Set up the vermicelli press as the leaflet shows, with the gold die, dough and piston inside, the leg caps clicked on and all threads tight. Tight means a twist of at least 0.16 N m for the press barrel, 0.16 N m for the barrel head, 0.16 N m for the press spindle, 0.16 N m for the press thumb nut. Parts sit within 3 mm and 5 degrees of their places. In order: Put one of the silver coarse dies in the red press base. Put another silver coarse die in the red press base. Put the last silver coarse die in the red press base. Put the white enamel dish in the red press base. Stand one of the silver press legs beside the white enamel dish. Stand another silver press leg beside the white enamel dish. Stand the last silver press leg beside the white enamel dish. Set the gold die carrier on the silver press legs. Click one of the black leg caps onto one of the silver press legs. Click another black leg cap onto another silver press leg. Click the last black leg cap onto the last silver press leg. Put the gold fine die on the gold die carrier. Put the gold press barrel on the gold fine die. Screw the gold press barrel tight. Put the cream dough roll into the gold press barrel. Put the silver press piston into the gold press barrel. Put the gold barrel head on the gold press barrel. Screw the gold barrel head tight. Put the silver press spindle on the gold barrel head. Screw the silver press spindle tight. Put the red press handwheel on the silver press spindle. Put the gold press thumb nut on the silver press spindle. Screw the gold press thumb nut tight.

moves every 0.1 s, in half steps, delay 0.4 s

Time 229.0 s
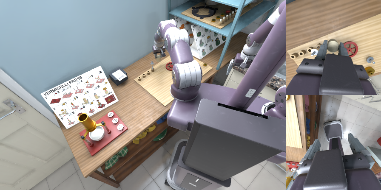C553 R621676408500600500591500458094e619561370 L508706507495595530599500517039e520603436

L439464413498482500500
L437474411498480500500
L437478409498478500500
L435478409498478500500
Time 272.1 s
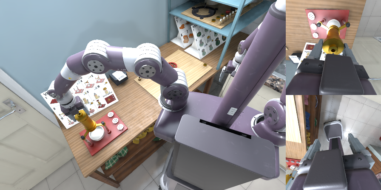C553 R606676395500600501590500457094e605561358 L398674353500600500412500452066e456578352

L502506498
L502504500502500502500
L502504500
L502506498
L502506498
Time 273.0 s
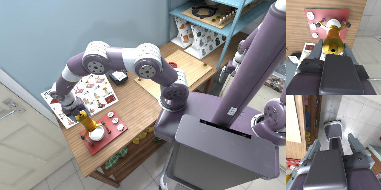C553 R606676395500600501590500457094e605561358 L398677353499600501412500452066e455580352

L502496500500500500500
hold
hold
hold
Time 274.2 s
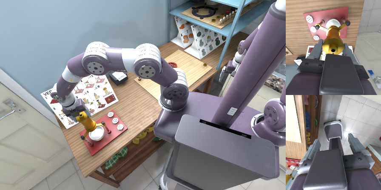C553 R606676395500600501590500457094e605561358 L398678353499600501400499492066e455580352

L502500498498600502500
L502500498500600502500
L502500500500600502500
L500500500498602502500
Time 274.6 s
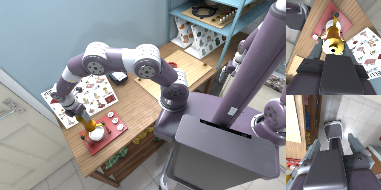C553 R606676395500600501590500457094e605561358 L398678353499600501417499555066e455580352

L502500500498602500500
L502500498498600500500
L502500498498600502500
L502500500498600502500
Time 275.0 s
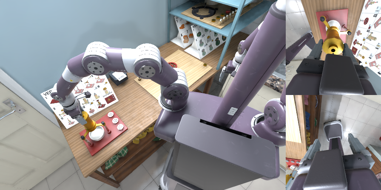C553 R606676395500600501590500457094e605561358 L398678353499600501489499599066e455580352

L502500500496600502500
L502500500496600502500
L502500500496602502500
L502500498498600504500
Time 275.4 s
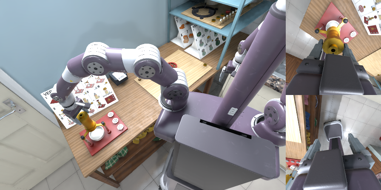C553 R606676395500600501590500457094e605561358 L398678353499600502561499579066e455580351

L502498498498600504500
L502498500498600504500
L500498500498600504500
L502498500498600504500
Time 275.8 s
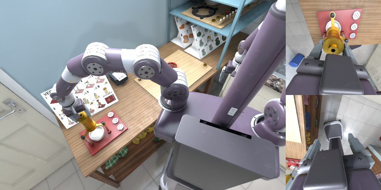C553 R606676395500600501590500457094e605561358 L398678353500600502597500524066e454580352

L502498500500600504500
L502498500500600502500
L502498498500600502500
L502498498500594502500
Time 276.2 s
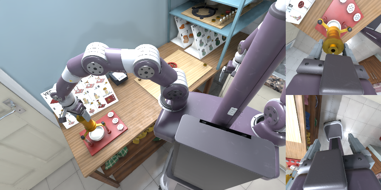C553 R606676395500600501590500457094e605561358 L398678353500600500587500450066e455580352

L502498500500558502500
L502498500500520502500
hold
hold
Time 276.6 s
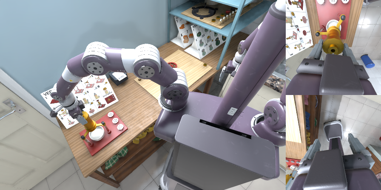C553 R606676395500600501590500457094e605561358 L398678353499600500524500403066e455580352

L502498500502500500514
L502498500502492500512
L502498498500456500500
L502498498500418500500
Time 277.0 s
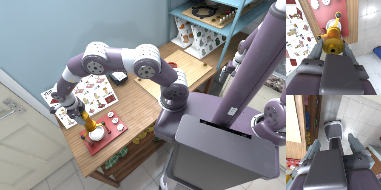C553 R606676395500600501590500457094e605561358 L398678353499600500520500402066e455580352

L502498500502400500500
L502498500502398500500
L502498500502398500500
L502498500502398500500
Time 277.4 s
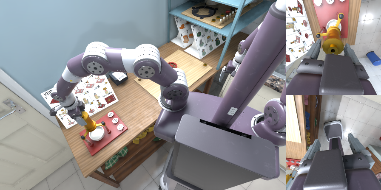C553 R606676395500600501590500457094e605561358 L398678353499600500551501414078e455580352

L504496500502398498500
L502496498502398498500
L502498498502398500500
L502498500502400500500
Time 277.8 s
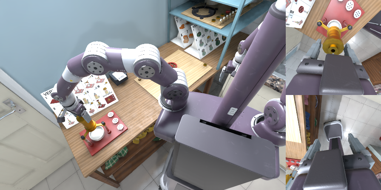C553 R606676395500600501590500457094e605561358 L398678353499600501599502484078e455580352

L502498500502400498500
L502498500502398498500
L502498498500398500500
L502498498500398500500
